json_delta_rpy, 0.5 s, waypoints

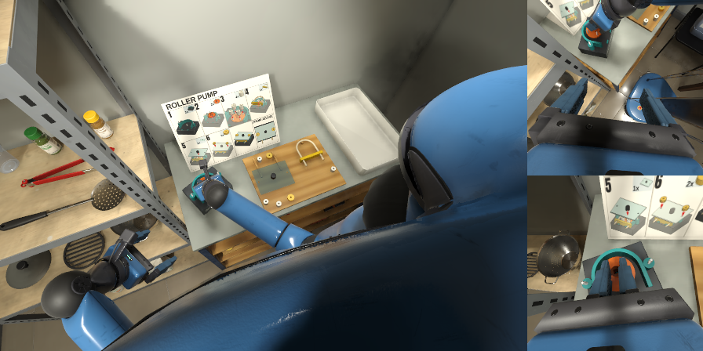R 550 -30 105, 71 9 -70, 12 -99 -1, 17. L 336 155 255, 32 -48 -82, -92 -36 -15, 94. Camera 87 -31 912, 41 -22 -88, -48 -88 0

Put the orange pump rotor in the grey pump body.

{"right": {"position": {"x": 0.4, "y": 0.1, "z": -12.7}, "rotation": {"roll": 0.0, "pitch": 0.0, "yaw": 0.5}, "grip": 0.00}, "left": {"position": {"x": -0.1, "y": 0.0, "z": 0.0}}}
